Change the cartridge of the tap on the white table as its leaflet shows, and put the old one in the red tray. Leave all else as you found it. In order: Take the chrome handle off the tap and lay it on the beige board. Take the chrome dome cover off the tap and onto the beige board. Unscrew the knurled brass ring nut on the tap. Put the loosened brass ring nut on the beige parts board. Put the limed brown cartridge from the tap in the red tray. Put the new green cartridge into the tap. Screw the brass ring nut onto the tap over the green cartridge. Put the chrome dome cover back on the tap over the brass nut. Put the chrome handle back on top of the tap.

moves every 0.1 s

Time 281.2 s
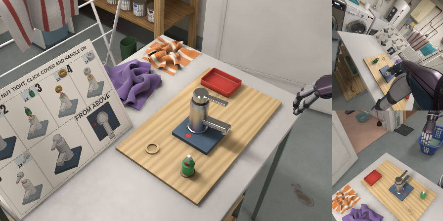C545 R584634382500600499405500532080t513490603i518589604m503590605r489590602l476588586e639547338

R499500499
hold
Ri501500500r500491501l500498501
Rm501500500r500464495l502480506
Ri502500500m502500500r502446473l505455497
Rr502456456l506448473
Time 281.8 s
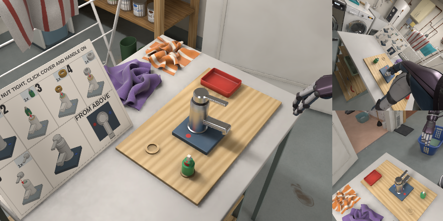C545 R583635382500600499405500532080t513490603i519589604m504590605r489554597l478567591e639547338

Rl504466460
hold
Rl500500487
Rr500500498l501500498
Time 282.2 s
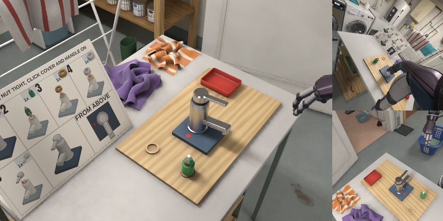C545 R583635382500600499405500532080t513489603i520589604m505590605r491533559l482533552e639547338

Rr500500498l500500498 B502496502
B507487508
Rr500500498 B514475516
Rr500500498 B521464523
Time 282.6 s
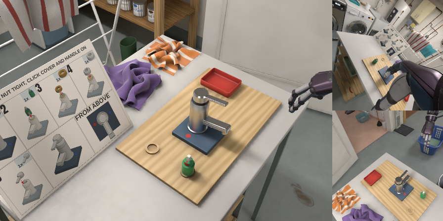C545 R581634384500600500405500531080t513489603i520589604m505590605r491533558l482533551e636547344

B526456528
B529452531
B530450532
B528452531
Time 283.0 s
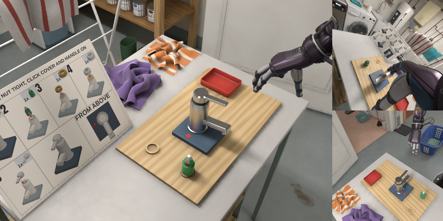C545 R563635405500600499402500521080t513489603i520589604m505590605r491533556l482533550e623547367

B524458527
B519468521
B512480513
hold
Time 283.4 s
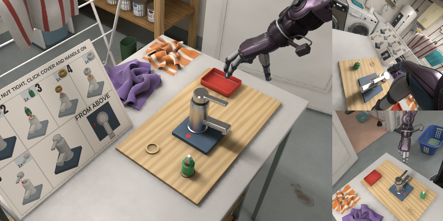C545 R549635417500600499401501515080t513489603i520589604m505590605r491533556l482533550e612547382

hold
hold
hold
hold
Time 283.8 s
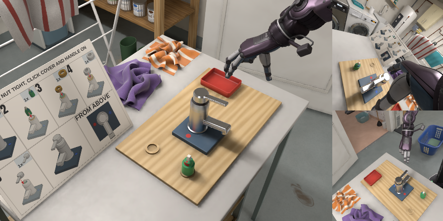C545 R549634416500600500401500515080t513489603i520589604m505590605r491533556l482533550e612547382

hold
hold
hold
R494501501500497500500t500506501i500492501m500493500
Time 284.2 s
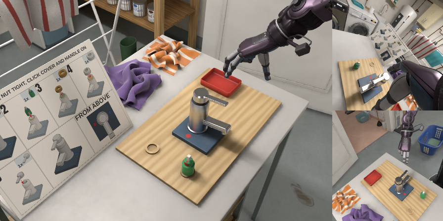C545 R549635417500600499401500515080t513489603i520589604m505590605r491533556l482533550e612547383

R486504506500494500500t500512501m500488500
R476509512500490500500t500508501m500488500
R469512515500487500500t500505500i500495500m500495500
R464515517500484500500t500503500i500498500
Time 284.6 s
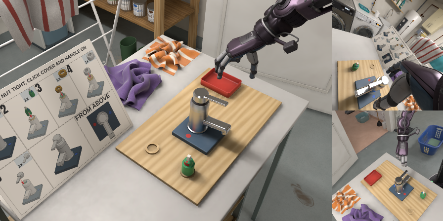C545 R541637421500600499400500503067t513499605i520580605m505578605r491533556l482533550e605552389

R462517518500482500500t500513501i500494501m500495500r500501498l501500498
R464519517501482500500t500505500i500498500m500497500r500500499l501500500
R469521515501484501500t500511500i500494500m500493499r500500498l500501498
R479521510501489501500t500495499i500501499m500502500r500500501l500500501
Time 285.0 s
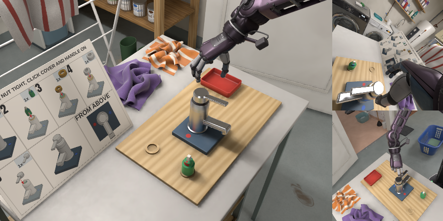C545 R527645428501600500402501479054t513508605i520575606m505574605r491534555l482533549e593564400

R488521506500493501500
R495518501
R498514499i500501500
R500508498
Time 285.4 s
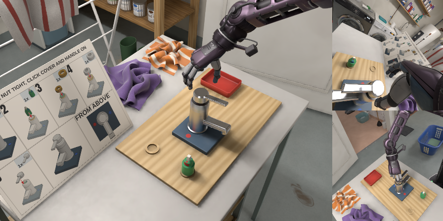C545 R524652430501600499404500473061t513503604i520577605m505577605r491534556l482533550e589572404

R500504499
R500501499
hold
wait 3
R501498498
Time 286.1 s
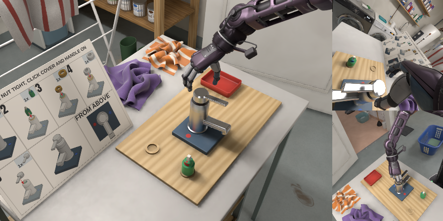C545 R524654430500600499404500473061t513502604i520577605m505577605r491534556l482533550e589572404

R501498497
hold
hold
hold
R500505499
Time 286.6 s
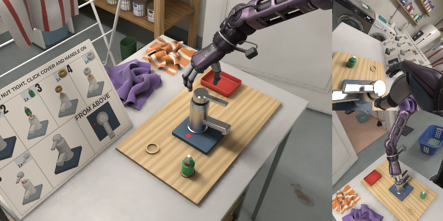C545 R524653429500600500404500473061t513502604i520577605m505577605r491534556l482533550e590572404

R499510498
R499516498
R500518498500499500500
R500517499
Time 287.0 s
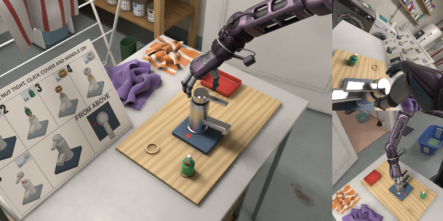C545 R524660429501600499404500472061t513502604i520577605m505577605r491534556l482533550e589575406

R500513499
R500507498
hold
hold
hold
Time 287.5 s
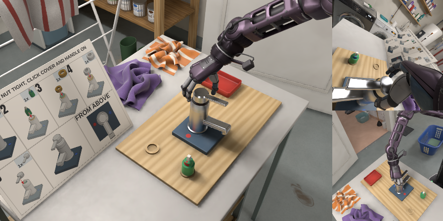C545 R523662429500600499404500472061t513502604i520577605m505577605r491534556l482533550e589578407

Rt500508500i500493500m500494500
Rt500514500i500487500m500488500
Ri500487500m500488500
Rt500512500i500488500m500488500
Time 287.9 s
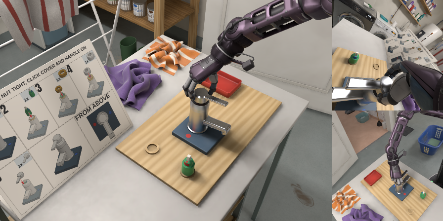C545 R523662429500600499404500472040t513513604i520565605m505566605r491534556l482533550e589578407

Rt500501500i500499500m500499500
Rt501513498i499495499m500495498r500500498l500500499
Rt502527493i499490498m500489496l501500498
Rt503533490i499485497m500485495r500500497
R500498499l501500498
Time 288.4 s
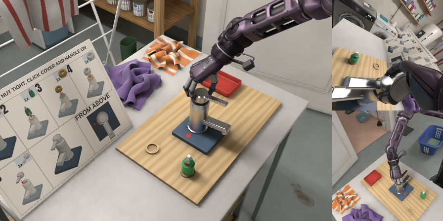C545 R524662429500600499404500472036t513515604i520563605m505565605r492534553l483533548e589578407

R500493499t503534488i498482495m499482494r500500498l501500498
R500486498r500500498
R500475498500502500500r500500498l500500498
R501469499500503500500i498482496r500500498l500500498
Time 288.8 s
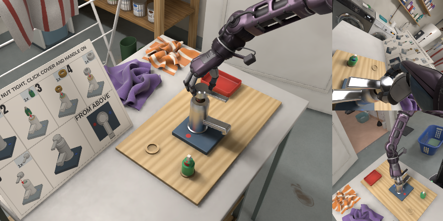C545 R524656429501600499404500474035t513515604i520563605m504564605r492533551l483533546e589574405

R503467501500504500500
R506468503500504500500r500500498l500500498
R510474505500504500500
R514482508500504500500
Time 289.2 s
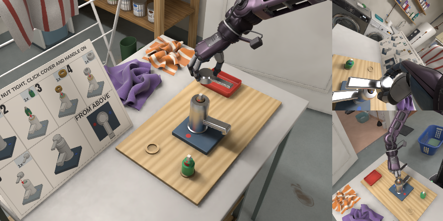C545 R526645431500600499402500479035t513515604i521563605m504564605r492533549l482533544e592567401

R518492512500504500500r500501498l500501499
R523501516500504500500
R529512521500505499500
R533521524500506499500
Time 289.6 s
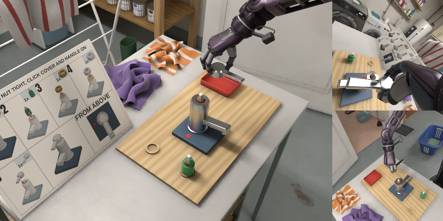C545 R536647438500600499401500485035t513515604i521563605m504564605r492534548l482534543e597567402

R535529525501507500500
R535534524501507500500m501483494r500501499l500501500
R534537523500508500500
R532538522500508499500
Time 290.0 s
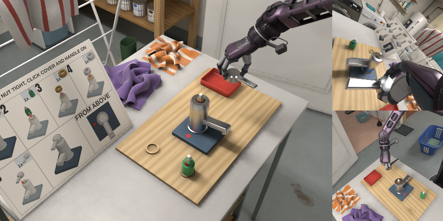C545 R550661448500600499400500496035t513515604i521563605m505564605r492535547l482535543e605576407

R531540521500508499500
R530541521501508499500
R528543519501508500500
R526544518501508500500
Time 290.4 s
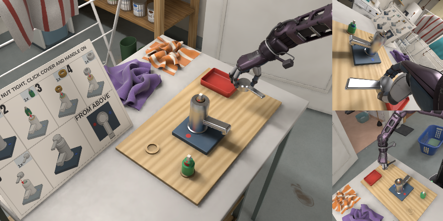C545 R562677456500600499400500506035t513515604i521563605m505564605r492535547l482535543e609589411

R523543515500507500500
R519540512500506499500
R512533508501505499500
R507526504501504500500
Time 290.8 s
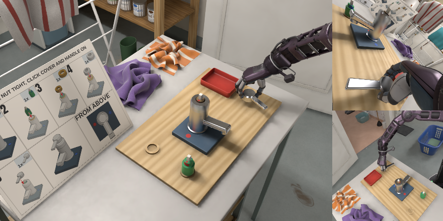C545 R568692461500600499401500514035t513515604i521563605m505564605r492535547l482535543e610603413

R503518501
R502512500
hold
R500501499
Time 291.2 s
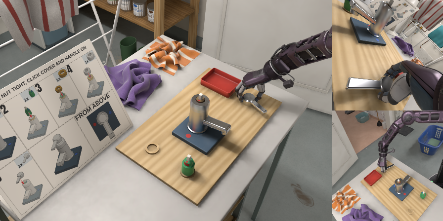C545 R569697462500600499401500515035t513515604i521563605m505564605r492535547l482535543e610608414

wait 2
Rt502518496i498491498m500491498
Rt501500500i500499500m500499500
R500499498t500498500i500502500m500502500
R500498498t500496500i500504500m500504500
R500492498t500490500i500510500m500510500r500500501l500500501
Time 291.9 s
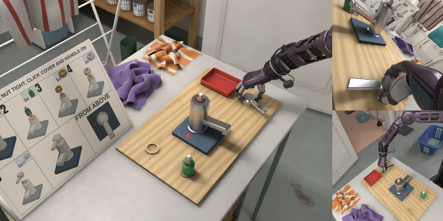C545 R569697462500600499401500515041t513512605i521565605m505567605r492535547l482535543e610608414

R498486498500501500500t500481499i499519499m500520499r500499505l500499503
R494478495t500485500i499515500m500514500r500499504
R488473491500502500500t500492500i499508500m500506500l501499504
R480467485500503500500t500499500m500499500r500500502l500500503
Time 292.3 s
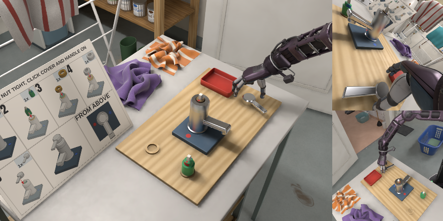C545 R567689460500600499401500517074t513496604i520583605m505583605r492534551l482534546e610600413

R473463480500504500500
R467462475500504500500t500501500i500499500r500500502
R464463472500504500500l500500501
R461466470500504500500r500500503l501499502
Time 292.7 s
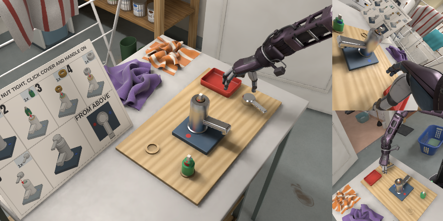C545 R555675452500600500403500522072t512497604i520581606m505582605r492534553l481534549e608585410

R460469470500504500500
R459472469499504500500
R457474468499504500500
R459481469500503500500
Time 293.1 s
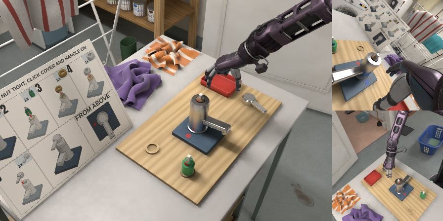C545 R539664440501600499404501528072t512497604i520581606m505582605r492534555l482533550e598572405

R463488472500503501500
R471497477
R478505482500502500500
R486514488500502500500
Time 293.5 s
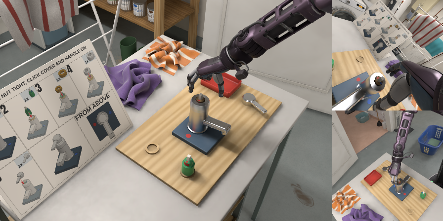C545 R526662431500600500405501531072t512497605i520581606m505582605r492534555l482533550e589569402

R491519493
R496519496
R499516499
R501509499
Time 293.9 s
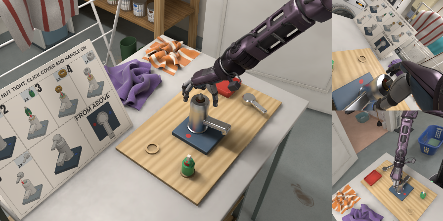C545 R524669430501600499405501532072t512497605i520581606m505582605r492534555l482533550e587574405

hold
hold
hold
R500500499
